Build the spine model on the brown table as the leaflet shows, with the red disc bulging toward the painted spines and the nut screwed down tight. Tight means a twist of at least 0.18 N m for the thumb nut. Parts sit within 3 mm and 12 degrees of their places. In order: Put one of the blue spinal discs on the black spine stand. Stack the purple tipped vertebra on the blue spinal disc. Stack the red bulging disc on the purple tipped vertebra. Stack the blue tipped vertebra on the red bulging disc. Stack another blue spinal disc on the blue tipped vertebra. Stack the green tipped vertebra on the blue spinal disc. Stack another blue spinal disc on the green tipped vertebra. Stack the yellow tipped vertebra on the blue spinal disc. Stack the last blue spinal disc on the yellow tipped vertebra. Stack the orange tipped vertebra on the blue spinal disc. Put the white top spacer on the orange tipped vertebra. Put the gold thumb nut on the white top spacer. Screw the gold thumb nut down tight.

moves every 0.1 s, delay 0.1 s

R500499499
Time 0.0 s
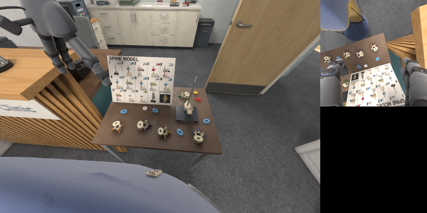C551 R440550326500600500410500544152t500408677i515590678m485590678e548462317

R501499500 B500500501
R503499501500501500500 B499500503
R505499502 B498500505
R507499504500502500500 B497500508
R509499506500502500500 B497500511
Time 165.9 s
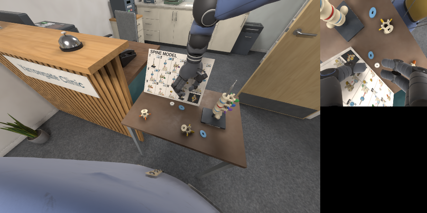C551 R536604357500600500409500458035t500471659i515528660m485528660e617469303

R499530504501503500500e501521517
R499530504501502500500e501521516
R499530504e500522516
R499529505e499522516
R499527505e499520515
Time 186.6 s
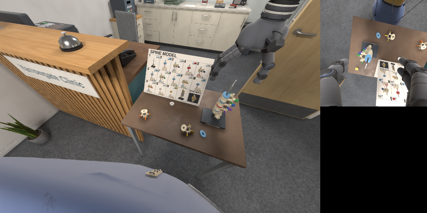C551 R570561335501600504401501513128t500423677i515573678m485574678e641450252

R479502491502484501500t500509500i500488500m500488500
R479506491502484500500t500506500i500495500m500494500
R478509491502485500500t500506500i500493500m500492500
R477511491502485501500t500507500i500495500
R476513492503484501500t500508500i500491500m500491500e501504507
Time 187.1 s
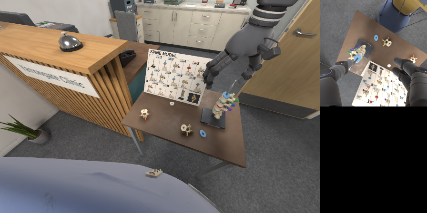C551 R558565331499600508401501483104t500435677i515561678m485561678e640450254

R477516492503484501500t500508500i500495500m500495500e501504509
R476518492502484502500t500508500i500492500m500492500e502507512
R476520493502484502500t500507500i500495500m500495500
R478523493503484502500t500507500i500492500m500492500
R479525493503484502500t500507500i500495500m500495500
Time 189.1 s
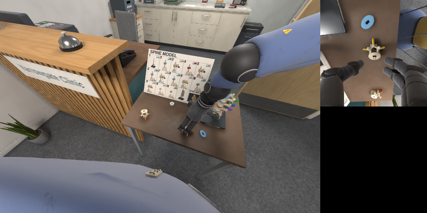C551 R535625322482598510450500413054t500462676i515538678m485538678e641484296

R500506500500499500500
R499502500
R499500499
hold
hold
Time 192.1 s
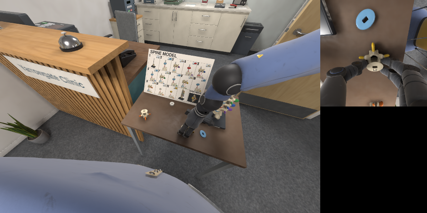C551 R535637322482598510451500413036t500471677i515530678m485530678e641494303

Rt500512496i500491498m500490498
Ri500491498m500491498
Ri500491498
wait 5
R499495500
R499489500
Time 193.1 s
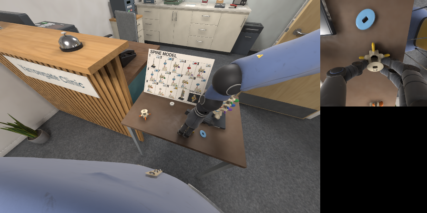C551 R535637322482598510451500413033t500473676i515529678m485529678e641494303

R500482499e503486488
R500476500e503481484
R499469501e504478480
R500465502e505477477
R502464503e507477474
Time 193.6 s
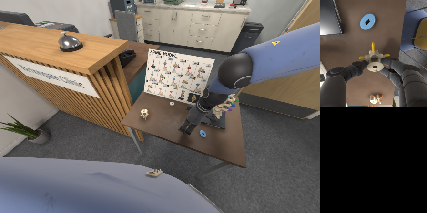C551 R536623322482598510451500413033t500473676i515529678m485528678e641482294

R503465503e507479473
R504465503
R505464503499500500500
R506465503
R506466503499500499500e505484474
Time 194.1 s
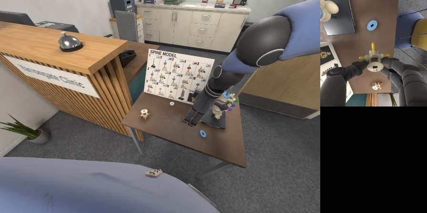C551 R539606324482598510451500413033t500473676i515529678m485528678e645472279

R506466504e503483474
R506465505e505485473
R508465505499500500500e507488474
R510465505e507490474
R512466506e507491474
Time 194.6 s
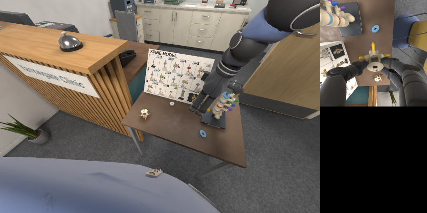C551 R543587327482598509451499413033t500473676i515529678m485528678e647463265

R513467506e506493475
R513468506e505494477
R514470506e504495479
R516471507e505495479
R518472507
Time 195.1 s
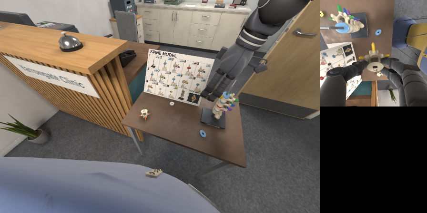C551 R552570330482598509451499413033t500473676i515529678m485528678e650459252

R520474508
R524477509
R527483512500501499500
R529491514e505502490
R530498515e505503493
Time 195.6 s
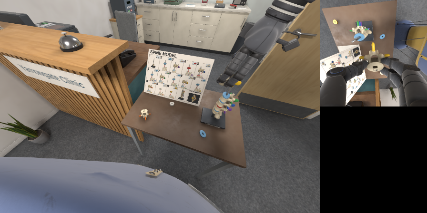C551 R565559336482598509450498413033t500473676i515529678m485528678e653459244

R529502514
R526505511500500499500
R520507508
R514506506
R508504503
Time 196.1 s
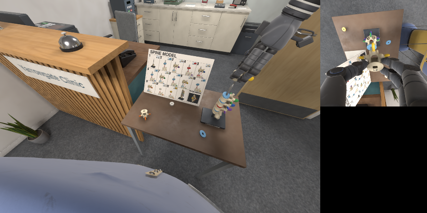C551 R580561342482598508450498413033t500473676i515528678m485528678e656462242

R503501501
R501500500
hold
hold
hold
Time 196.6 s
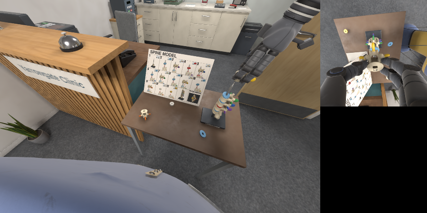C551 R582563343482598508450499413033t500473676i515529678m485528678e657463242

hold
R498500500499500499500
R498501500
R498501500
R499500499
R499500499
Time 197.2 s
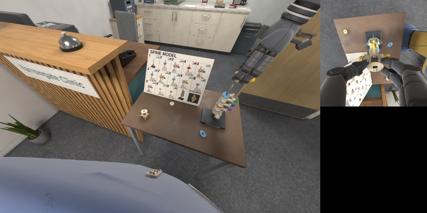C551 R582563343483598507450498413033t500473676i515529678m485528678e656462243

R499501500
R499501500
R499501499
R498502498
R498503499
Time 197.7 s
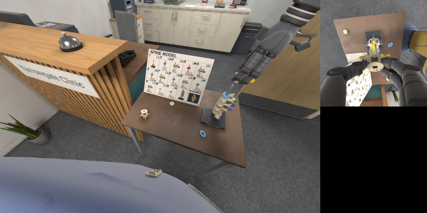C551 R582565343483598507450498413033t500473676i515529678m485528678e657463244

R498503499
R498503499e501502499
R498504499e501502499
R498504499e503503500
R499504500
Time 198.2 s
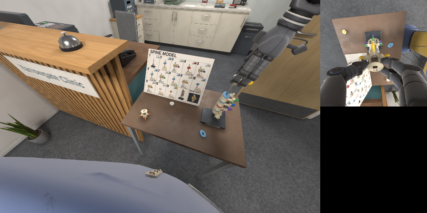C551 R582567342483598507450498413033t500473676i515529678m485528678e657463244

R499504500
R498503500
R498503499
R498503499
R499503499
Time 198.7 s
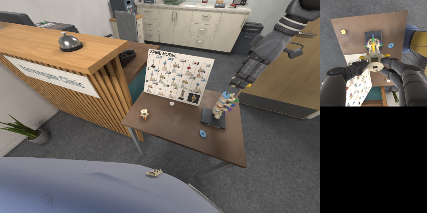C551 R582570342483598507450498413033t500473676i515529678m485528678e658465245

R499503500
R499503500
R498503499
R498503499
R499503500
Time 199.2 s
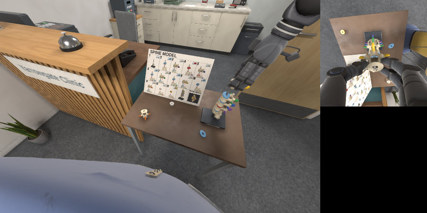C551 R582573342483598507450498413033t500473676i515528678m485528678e658466246

R499504500
R498504499
R498504499
R499504499
R499504499
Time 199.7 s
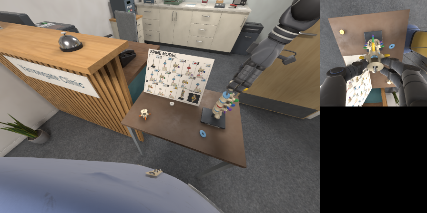C551 R582576342483598507450498413033t500473676i515528678m485528678e659467247

R499504500
R498504500
R498505500e502502501
R499505499e502502500
R499504499
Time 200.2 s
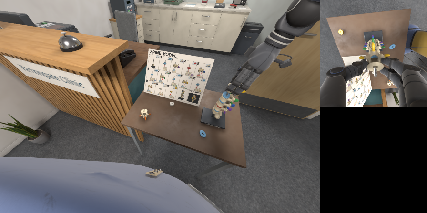C551 R582579343483598507450498413033t500473676i515528678m485528678e659468248

R499504499
R498504500
R498504500
R498504499
R498504499
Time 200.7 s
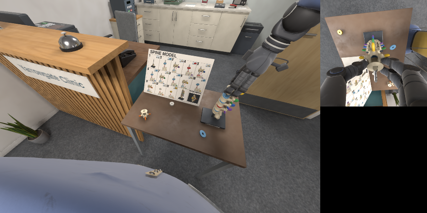C551 R582582342483598507450498413033t500473676i515528678m485528678e660470250

R498504500
R498504500
R498503499
R499502499
R499501500
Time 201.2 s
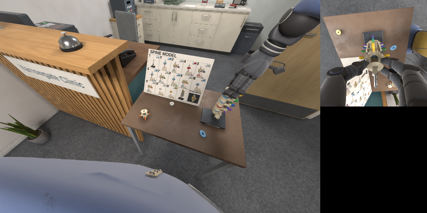C551 R582584343483598507450498413033t500473676i515528678m485528678e660471251

R499501500
R499501500
hold
R499500499
R499501499
R499502499
R499499500
Rt500509498i500490498m500491498
